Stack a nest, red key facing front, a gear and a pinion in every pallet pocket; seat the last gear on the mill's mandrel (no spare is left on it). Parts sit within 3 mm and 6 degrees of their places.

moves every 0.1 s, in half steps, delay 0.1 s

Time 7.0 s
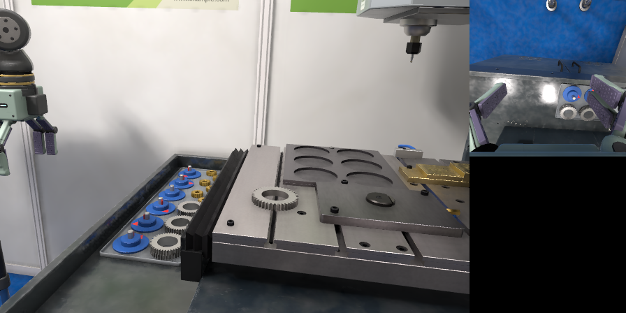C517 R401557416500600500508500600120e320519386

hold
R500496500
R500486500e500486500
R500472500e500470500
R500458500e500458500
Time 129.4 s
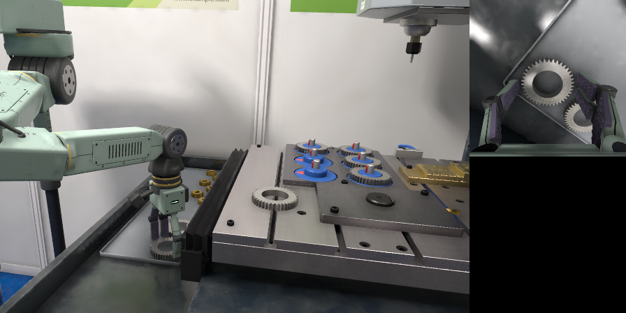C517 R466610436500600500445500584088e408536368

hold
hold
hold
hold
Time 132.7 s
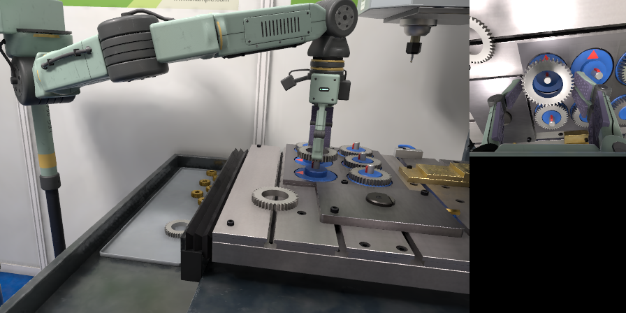C517 R545546426500600500526500597081e461501398

R500516500
R502530499
R501536497
R499530498
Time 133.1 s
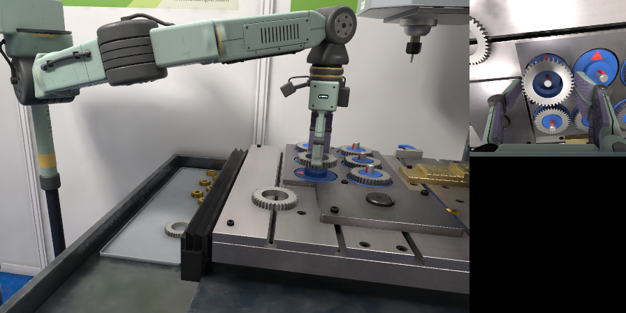C517 R545550426501600500526500597081e461503397

R498524501
R500520500
R500512500
hold
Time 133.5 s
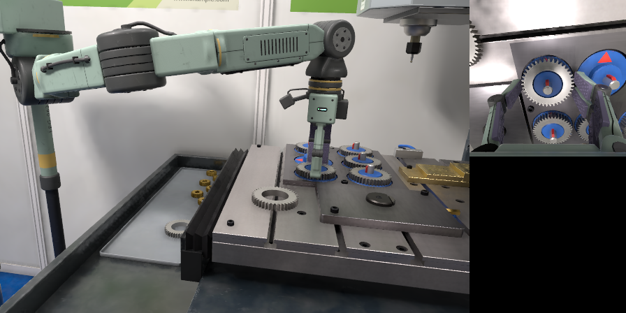C517 R545555426501600500526500597081e461506396

hold
R498502501500500500510
R498502501500500500508
R500500500
hold
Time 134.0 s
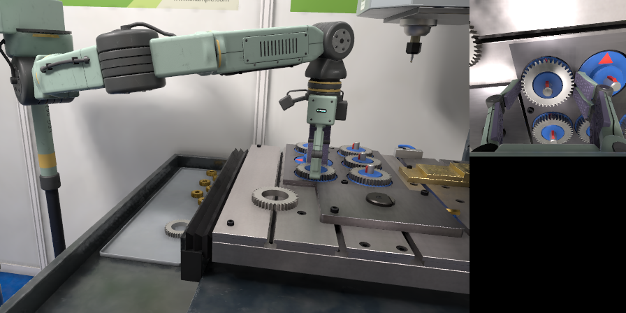C517 R545556426501600500526500597089e460506396

hold
hold
R496480501
R489460504
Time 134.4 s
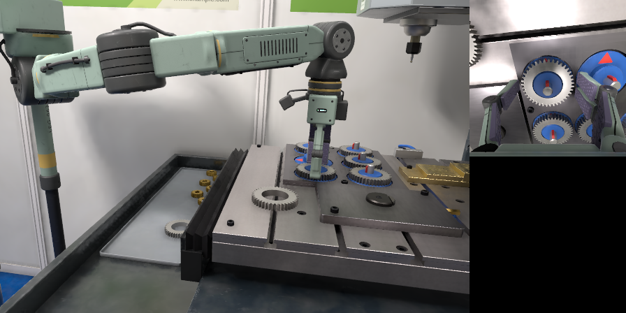C517 R545555426500600500526500597089e460506396

R458460518500502500500
R427474533
R409490542500502500500
R401498545501504502500
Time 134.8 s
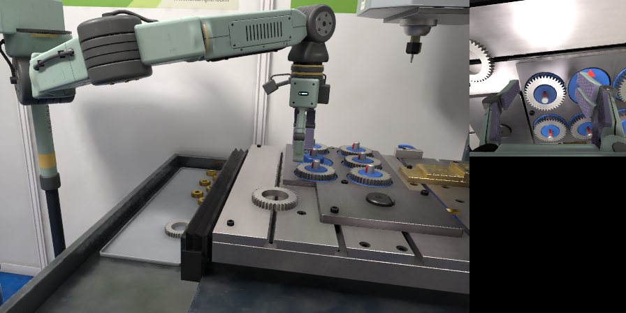C517 R534548431501600499527500596089e456502392

R403504544501506502500
R402508546
R400512547503504501500
R401516545503506503500
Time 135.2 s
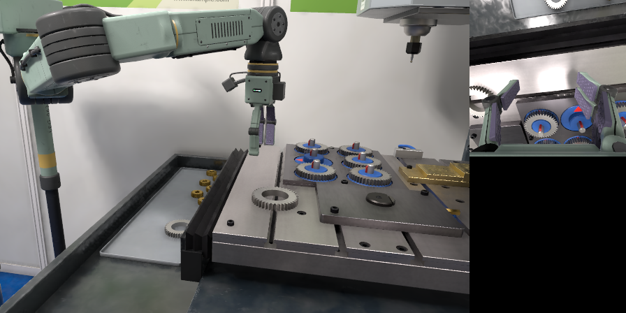C517 R511550442502600499530500595089e443501382

R401524545
R406528545501504502500
R408538544501504502500
R413548540501506502500
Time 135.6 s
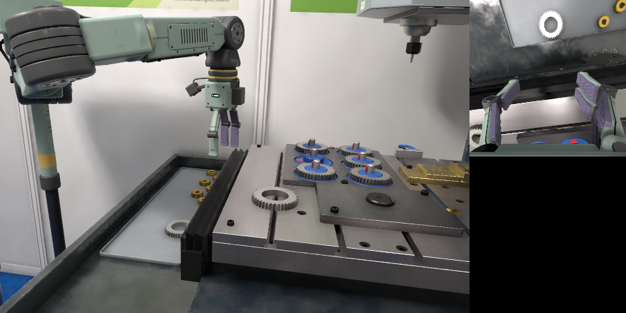C517 R491555451502600499534500594089e437502378

R420564537
R433574532503504503500
R444588526503504503500
R454596520501506502500
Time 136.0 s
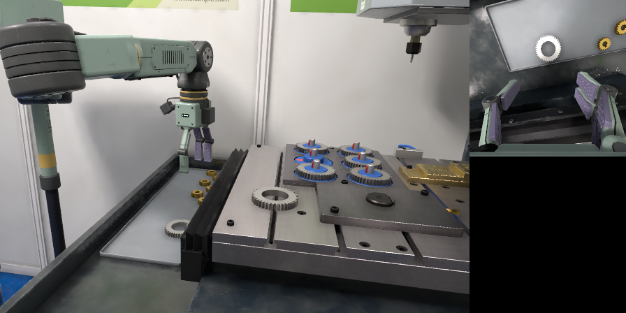C517 R476571457500600500537500593089e435508376

R465602516
R475602512500504500500
R484600508502504499500
R490596506502504499500
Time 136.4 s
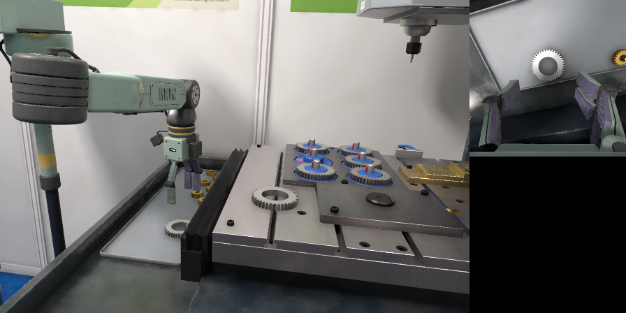C517 R470593460500600500540500592089e438518377

R494576502e503548503
R498550501
R500524500
R500508500
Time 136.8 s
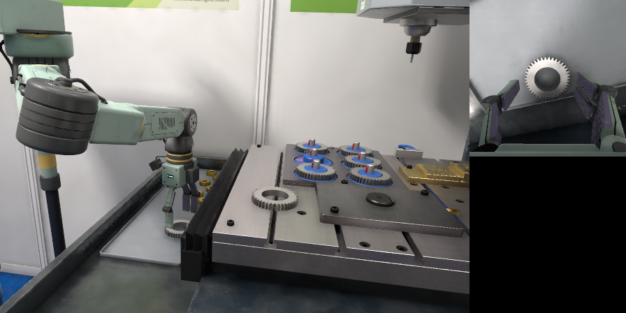C517 R469604460500600500541500591089e438525377

hold
hold
R502516499
R501530497
R501530497
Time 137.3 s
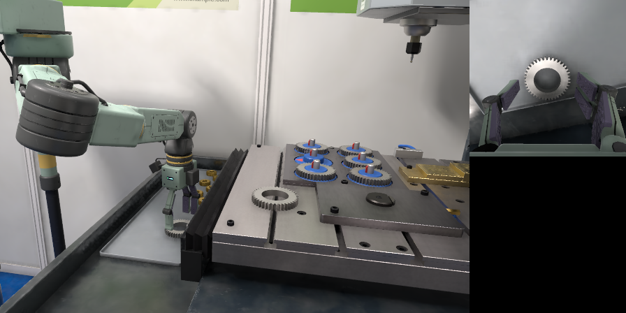C517 R470606460500600500541499591089e439526377

R500520500
R501512502
R500508500
hold
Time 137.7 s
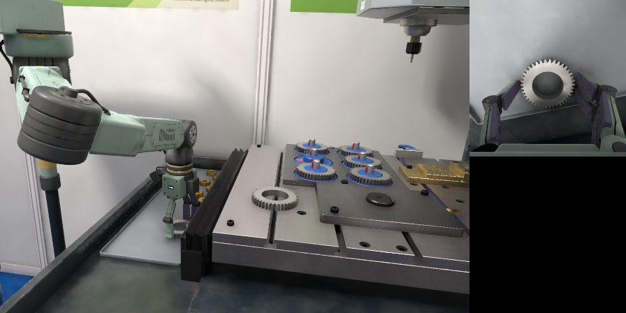C517 R470611460500600500541500591089e439528378

R500500500
R500500500500500500480
R500500500
hold
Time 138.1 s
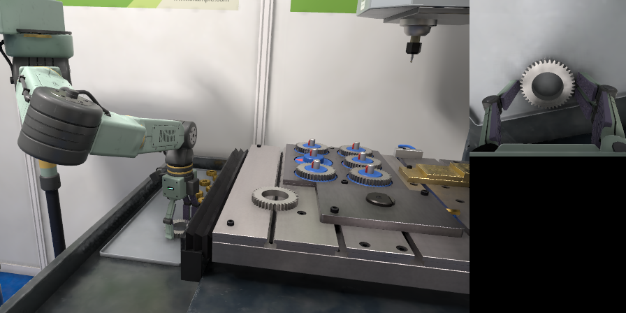C517 R470611460500600500541500591088e439528378

hold
hold
hold
hold
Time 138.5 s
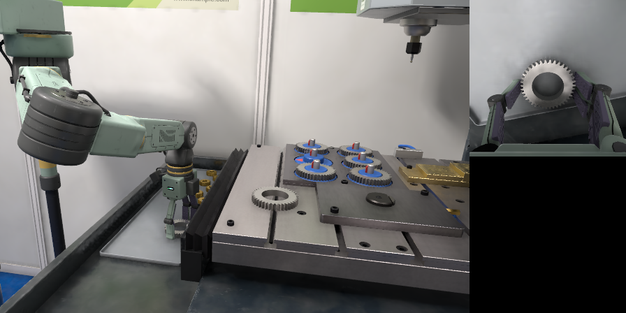C517 R470611460500600500541500591081e439528378

hold
R500478500
R500452500
R502422499500504500500e494462496
R504402500500508500500e493456494
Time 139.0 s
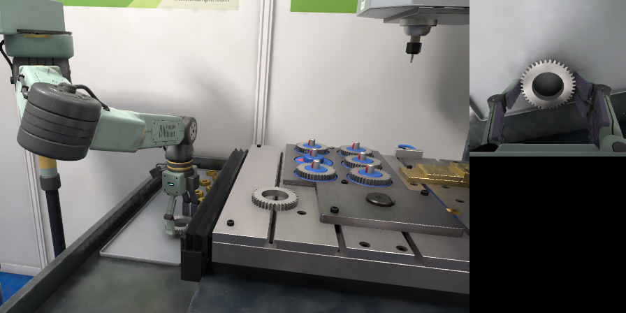C517 R470607460500600500541499591081e439525377

R508392499500512500500
R512394498498516501500
R520394497498518501500
R529396497500518500500
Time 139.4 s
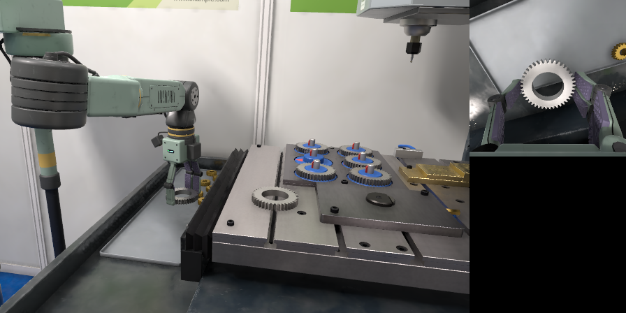C517 R471585460501600500548500588081e437515376

R539400496500518500500
R549406494500518500500
R563416491500518500500
R577426487500520500500
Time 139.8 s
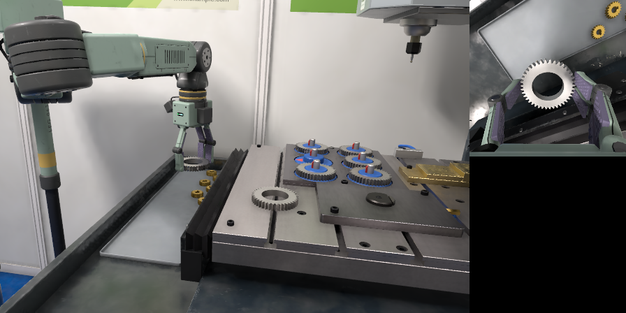C517 R479564459501600500560500580081e438504378

R589442487500520500500
R597456486499518498500
R601468484499518498500
R605476483499518498500
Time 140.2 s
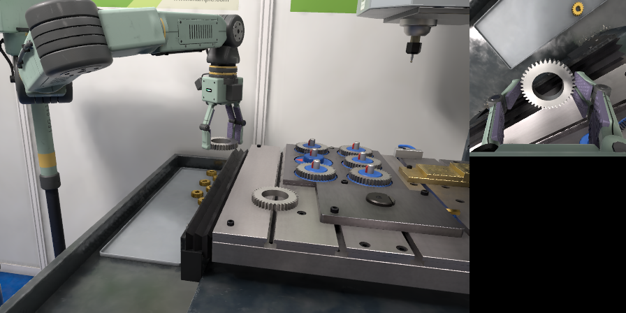C517 R497551456500600500570500571081e444498384

R609484483499518498500
R609490483499518498500
R606494485499518496500
R608498484499518496500
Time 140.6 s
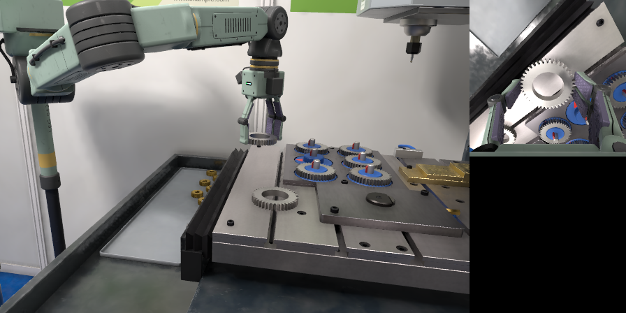C517 R523547452499600500580500560081e457497395

R605500483499516496500
R597502484499514498500
R575504488
R553504492499504496500
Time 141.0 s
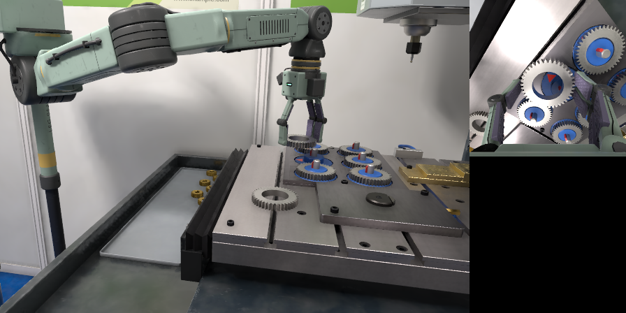C517 R544547450499600500586500550081e467498407

R528502494
hold
hold
R500498500
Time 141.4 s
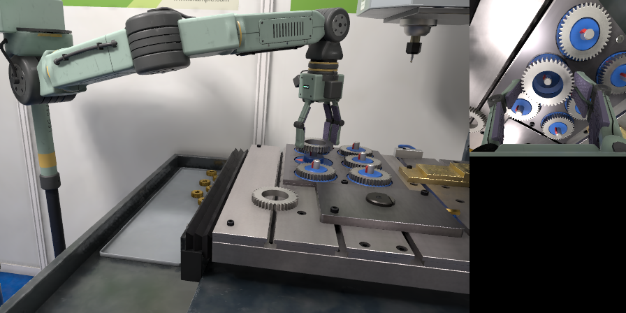C517 R549548449501600500587499550081e468499408

R500500500
R500512500497500499500
R500524500494500500500
R500528500
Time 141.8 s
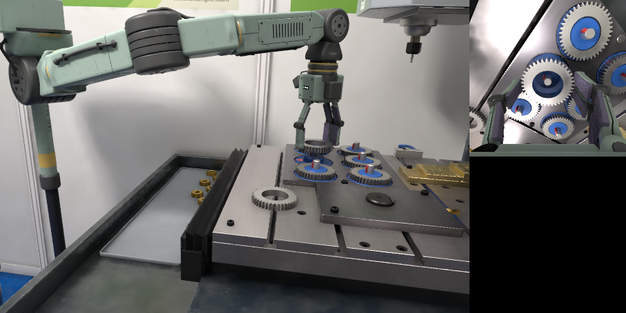C517 R549549449502600498587500550081e469499408

R500526500
R500522500
R500520500
R500510500
